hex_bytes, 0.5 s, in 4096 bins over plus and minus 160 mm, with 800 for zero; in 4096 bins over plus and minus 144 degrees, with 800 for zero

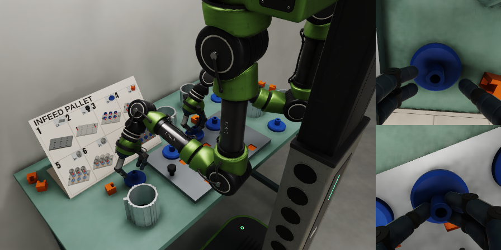R 23 788 967, 3 100 1, 87 -3 49, 13, tips 0 -15 144, 12 16 146, -12 14 145. L -200 805 754, 0 100 0, -71 0 -70, 47, tips 0 33 145, 12 -32 146, -12 -32 146. Base. Camera 864, 0 62 78, 100 0 0

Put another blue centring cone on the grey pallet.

7FC7FA894800800800FFF8008008008008008008008008007FB7FD8A08008038009F9800800800800800800800800800800800800
